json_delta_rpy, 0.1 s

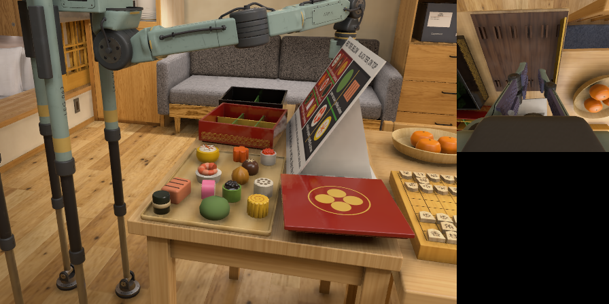R 831 258 852, -1 0 -100, 100 -2 -1, 20. Base. Camera 751 -1067 1133, -18 91 -37, 98 21 2

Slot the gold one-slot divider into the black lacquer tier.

{"arm": {"position": {"x": 15.8, "y": -7.9, "z": -7.2}, "rotation": {"roll": 0.0, "pitch": -0.1, "yaw": 0.3}}}
